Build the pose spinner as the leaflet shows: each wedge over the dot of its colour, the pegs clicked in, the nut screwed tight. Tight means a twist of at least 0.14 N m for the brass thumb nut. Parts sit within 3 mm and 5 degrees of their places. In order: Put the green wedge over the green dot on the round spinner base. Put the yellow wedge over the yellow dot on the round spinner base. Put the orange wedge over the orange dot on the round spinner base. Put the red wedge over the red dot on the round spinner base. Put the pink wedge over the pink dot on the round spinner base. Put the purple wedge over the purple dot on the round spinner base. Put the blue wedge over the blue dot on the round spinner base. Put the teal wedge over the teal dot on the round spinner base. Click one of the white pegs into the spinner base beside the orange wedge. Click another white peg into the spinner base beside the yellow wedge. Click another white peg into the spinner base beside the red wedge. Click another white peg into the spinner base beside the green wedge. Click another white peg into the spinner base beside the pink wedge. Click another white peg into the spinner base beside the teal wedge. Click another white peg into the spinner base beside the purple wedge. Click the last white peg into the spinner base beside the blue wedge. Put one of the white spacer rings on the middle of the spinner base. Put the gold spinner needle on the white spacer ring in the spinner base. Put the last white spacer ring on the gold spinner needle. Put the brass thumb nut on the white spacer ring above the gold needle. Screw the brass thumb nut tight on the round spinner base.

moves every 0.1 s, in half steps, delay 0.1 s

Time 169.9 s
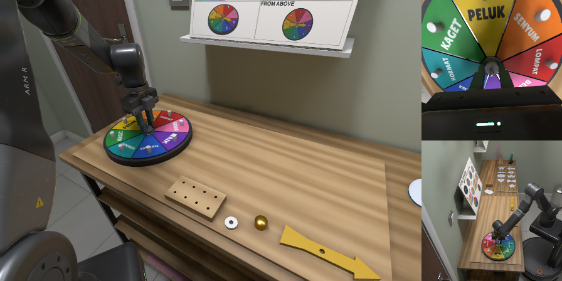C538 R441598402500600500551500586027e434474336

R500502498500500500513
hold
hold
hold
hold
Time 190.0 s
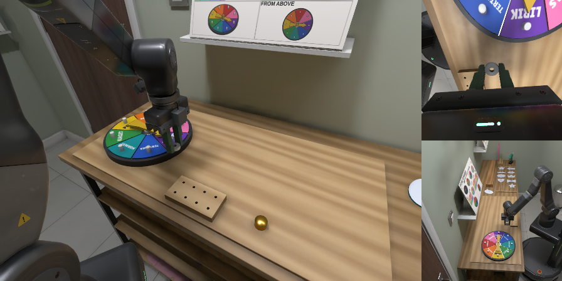C538 R469587365501600500550500587027e448457308

R416500608
R418500609
R420504603
R424506594
R441506571
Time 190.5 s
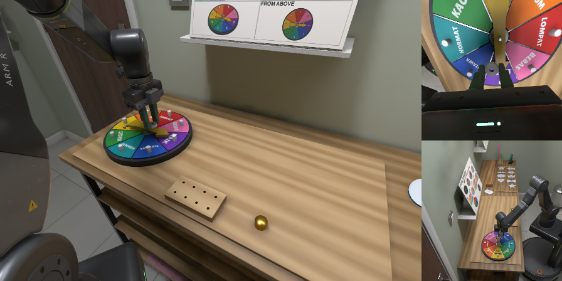C538 R447588393501600500550500587027e438465324

R463502545
R485500521
hold
hold
hold
hold
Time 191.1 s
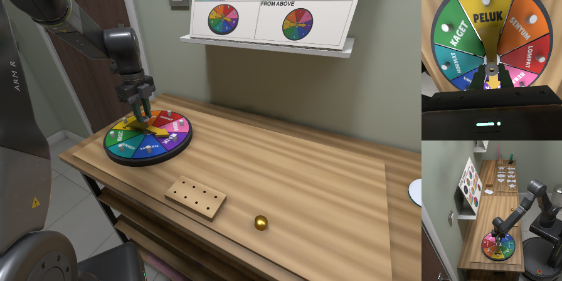C538 R440588402500600500550500586027e434470331

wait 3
R503504497
R505512497502500500500
R504516499
R502514500
R500512498
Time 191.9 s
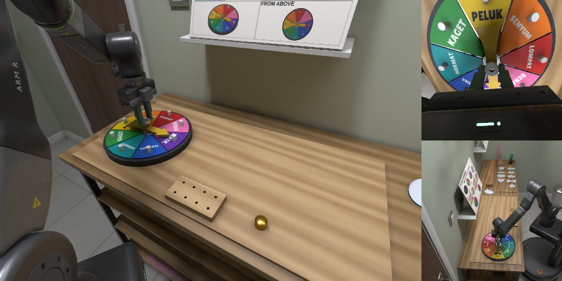C538 R441591402500600501550499586027e434470332

R501512496
R500510498
R500506498
R498502498
hold
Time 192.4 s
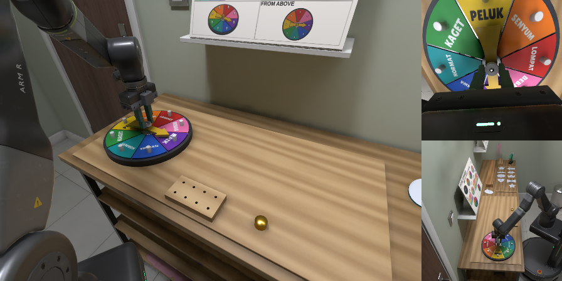C538 R441594402500600501550499586027e434472333

R500502498
R500504498
R500504498
R500506498
R500506498
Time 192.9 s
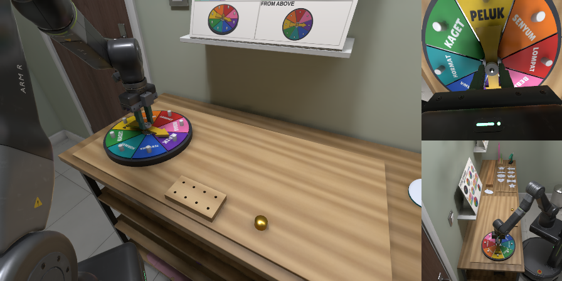C538 R441595401500600501550499586027e434472334

R500504498
hold
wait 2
R500500498500500498514
R500500498500500498513
R500498498500500500500
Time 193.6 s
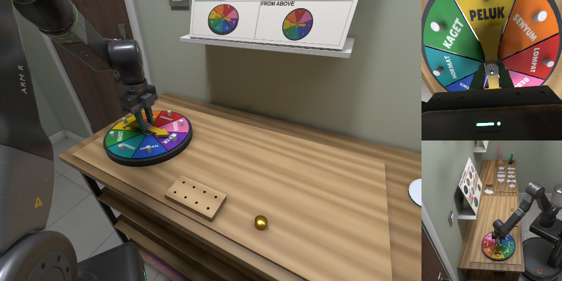C538 R441596401501600501550499586027e433473334

hold
hold
hold
hold
hold
R500488500
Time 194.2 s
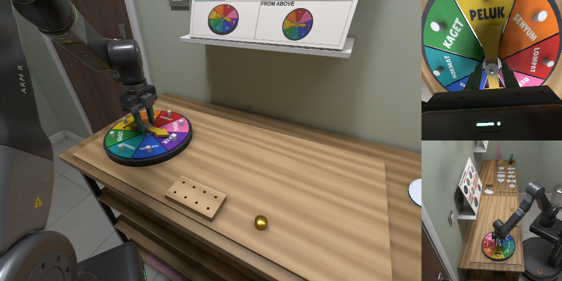C538 R441596401501600501550499586040e433472334

R500476498
R507460489
R517450477500500500504
R541456456
R562470432
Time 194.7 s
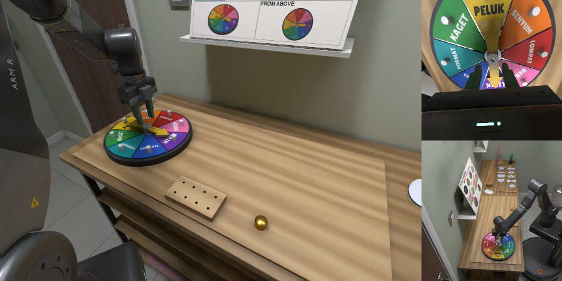C538 R443587398501600501550499587040e435468329

R581486412
R592496402
R596502399
R596504399
R594506398
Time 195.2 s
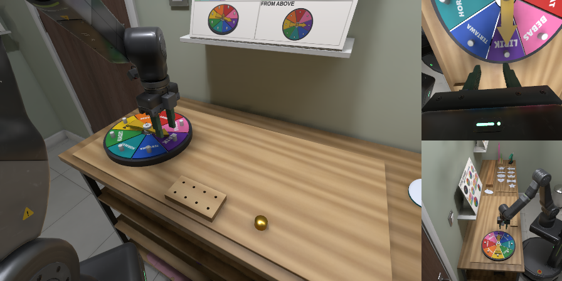C538 R466585375500600501550499586044e445460314

R594510398498500500500
R596516401
R596520402
R596522402
R596522401
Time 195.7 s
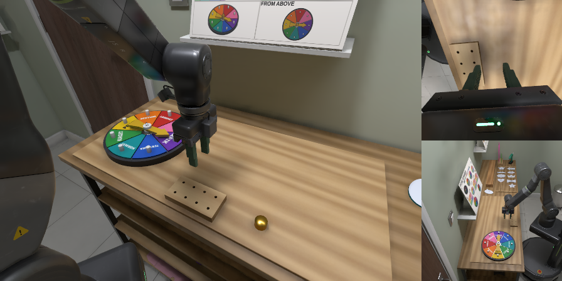C538 R491589348500600501550499587044e456456304

R594522400
R592524402
R587526405
R579526413
R560520433
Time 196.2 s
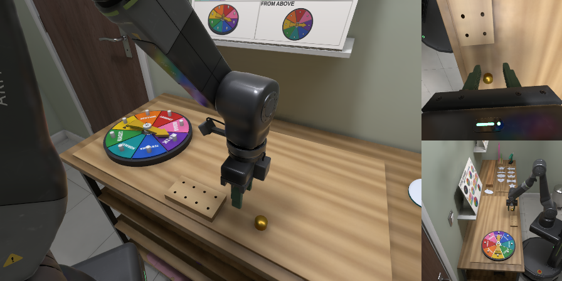C538 R515595323500600501550499586044e470457299

R541516456
R519508478
hold
hold
hold
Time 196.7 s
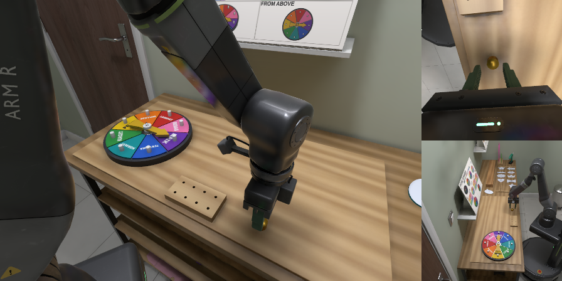C538 R522598315500600501550499587044e478459298

hold
hold
R500500500
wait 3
R500502502500484500500
R500506502500470500500
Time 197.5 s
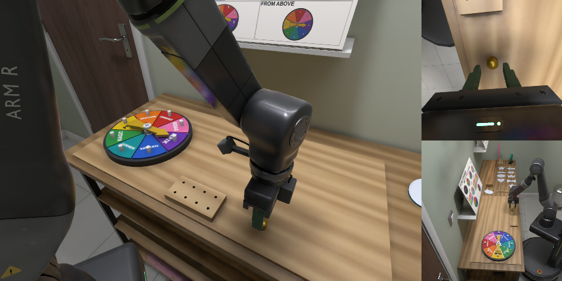C538 R522598315501600500550499587044e478459298

R500516500500466500500
R500526498500470500500
R498530500500480500500
R498526500
R498516500
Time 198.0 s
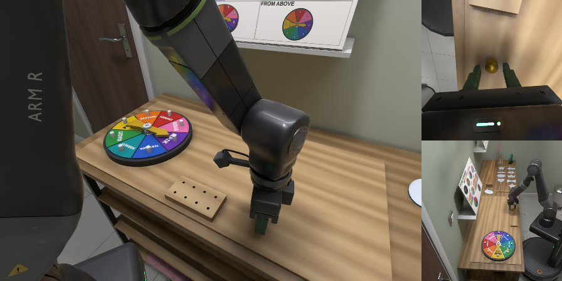C538 R522603315500600500527500596044e482462301

R500506498
hold
R498500498500500500460
R498500500500500500460
R498500500500500500460
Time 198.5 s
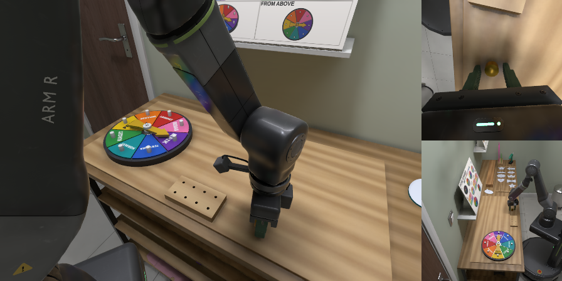C538 R522605315500600500526500596043e483463303

R498498500500500500466
hold
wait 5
R500488498
R498476500
R487460511500494500500
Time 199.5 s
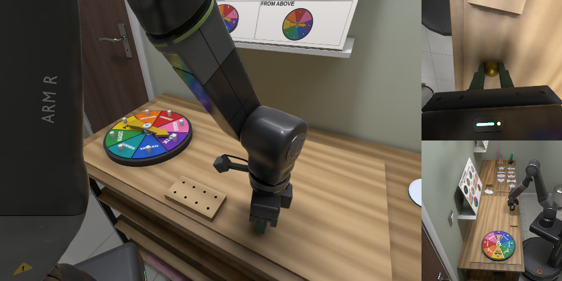C538 R522605315500600500526500596026e483463302

R471452528500484500500
R449452552500470500500
R431458573500458500500
R417466588500450500500
R409474595502448502500
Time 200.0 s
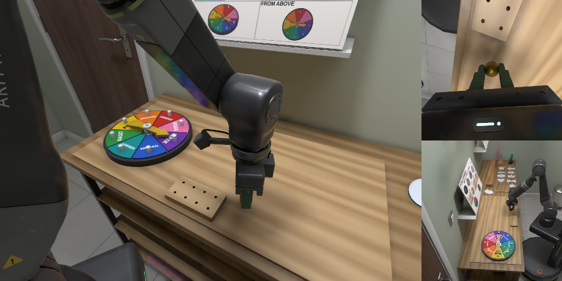C538 R512594326501600500507500600026e469457299

R409478596502446502500
R409480595502444502500
R408484592502444502500
R407488594502446500500
R409490596500446500500
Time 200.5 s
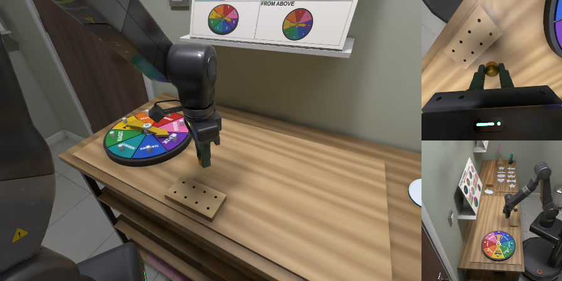C538 R489588351500600500458500591026e455456304

R408492598500444502500
R408494598500444502500
R409496596502446502500
R409500596502444502500
R409504595502444502500
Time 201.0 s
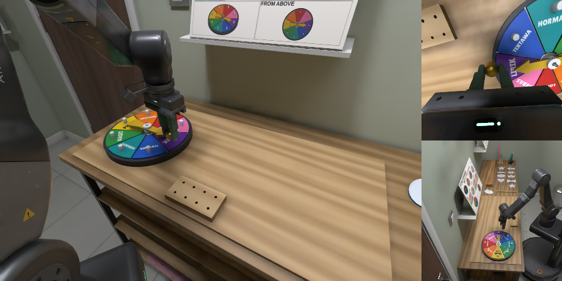C538 R464586377500600499420501560026e445460316

R412508591502448500500
R418510582502452500500
R437508562500464502500
R460504540500476502500
R483500521502488500500
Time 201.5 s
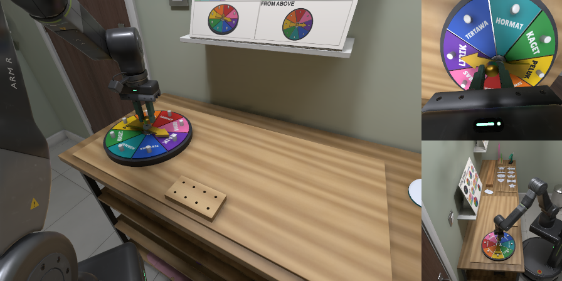C538 R443588399500600499402500519026e435468329

hold
hold
hold
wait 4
R502504498
R504510499
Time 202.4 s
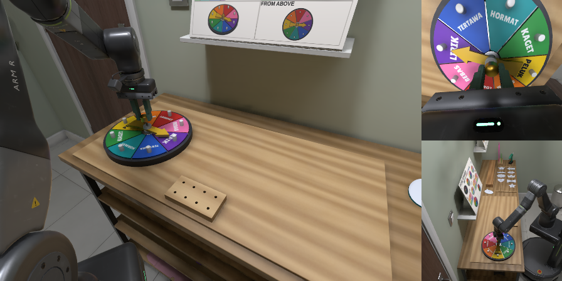C538 R441588401500600500401500514026e434470330

R502510498
R500506498
R498504498
R500504498
hold
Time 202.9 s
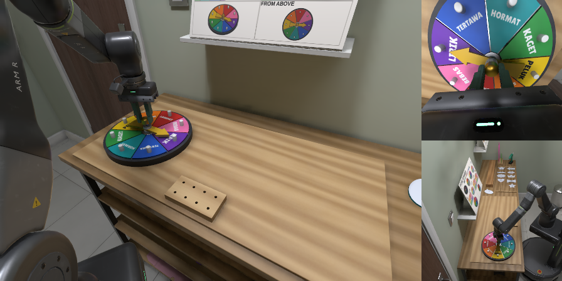C538 R441590401500600500401500514026e434470332

R500502498
hold
R500502498
R500502498
R500504498
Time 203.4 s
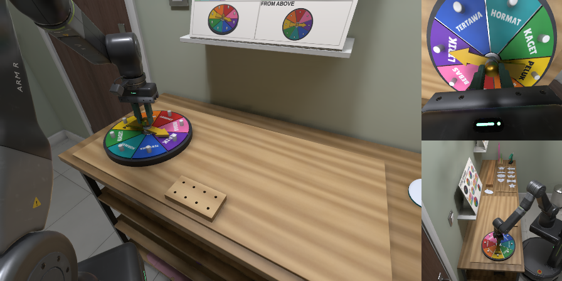C538 R441591401500600500401500514026e434471332

R500504498
hold
R500504498
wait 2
R500504498500516500500
R500504498500536500500
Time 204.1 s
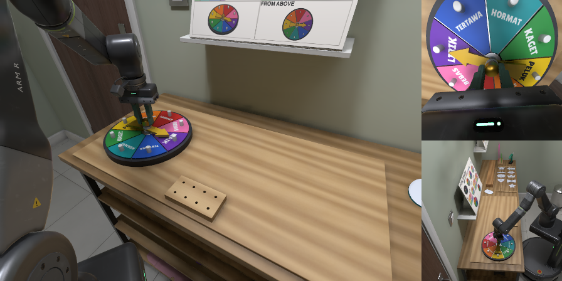C538 R441592401500600500401500515026e434471332

R500504498500566500500
R500504500500590500500
R500504500500604500500
R500504500500608500500
R500504500500608500500
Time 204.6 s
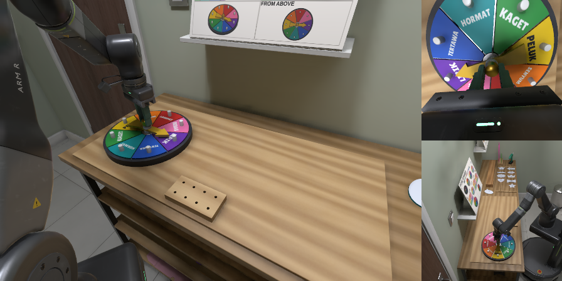C538 R441592401500600500436500577026e434471333

R500504500500608500500
R500504500500608500500
R500504500500608500500
R500504500502608500500
R500504500502608500500
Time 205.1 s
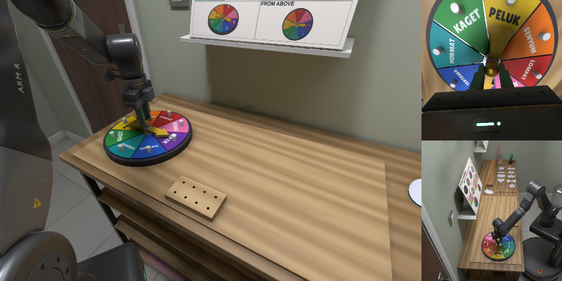C538 R441592401500600500528500596026e434471333

R500504500500608500500
R500504498500608500500
R500504498500608500500
R500502500500608500500
R500502498502608500500
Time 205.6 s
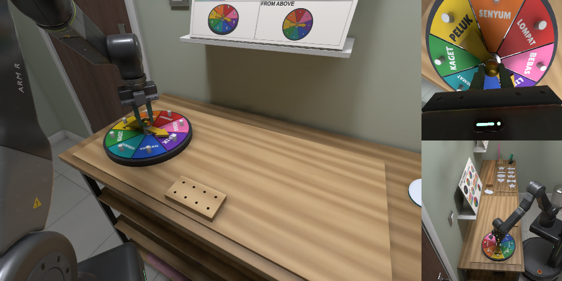C538 R441592402500600500595500531026e434471333

R500502498502608500500
R500502500500608500500
R500504500500608500500
R500504500500608500500
R498504500500608500500
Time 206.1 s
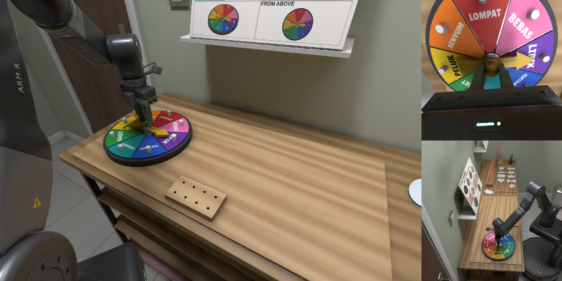C538 R441592402500600500579500438026e434471333

R498502500500608500500
R500502500500608500500
R500502500500608500500
R500502498500608500500
R500502500500608500500
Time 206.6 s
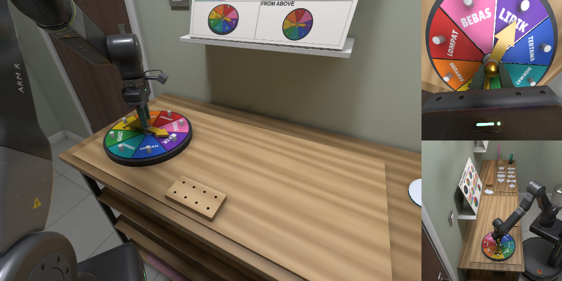C538 R441592402500600499493499400026e434471333

R500502500500608500500
R498502500500608500500
R498504500500604500500
R498504500500580500500
R498504500500552500500
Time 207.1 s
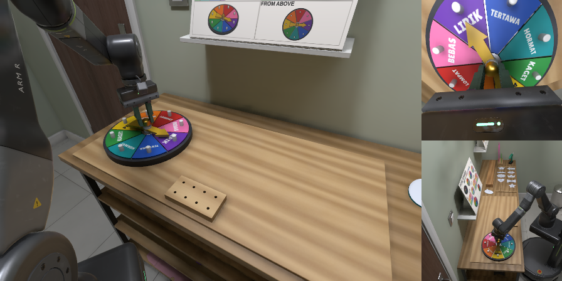C538 R441592401500600499415500448026e434471333

R500504500500526500500
hold
hold
R500504500502502500514
R498504500502502500510
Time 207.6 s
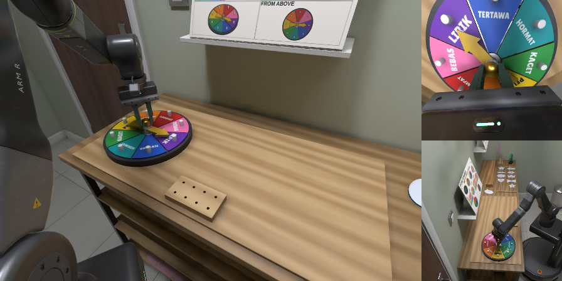C538 R441592401500600499407500462026e434471333

R498504500500500500500
hold
R502498498500498500500
R503496497502484500500
R500498498500466500500
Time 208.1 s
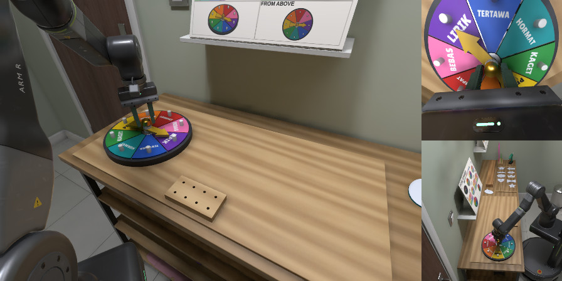C538 R441593402500600499408500461036e434472333

R500498498500436500500
R500498500500410500500
R500498498500396500500
R500498498500394500500
R500498498500394500500
